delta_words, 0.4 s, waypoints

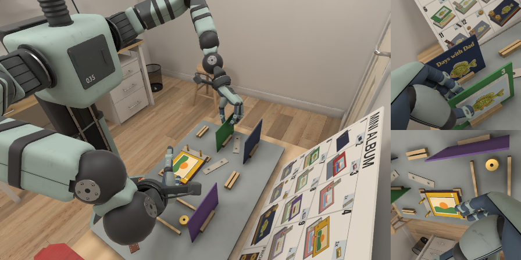R -80 375 333, 11 0 99, 0 100 0, 81, tips 13 -11 103, 17 86 105, 4 89 105, -11 90 102. L 72 450 584, -20 91 -37, -83 4 56, 14, tips 13 -26 104, 17 -52 105, 3 -52 105, -11 -53 102. Base. Camera 534, -5 63 77, 100 8 0

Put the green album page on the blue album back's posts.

R right 0t500500500i500502499m500500500r500500500 L right 0 close 8t500496500i500505500m500505500r500507500 B500500500
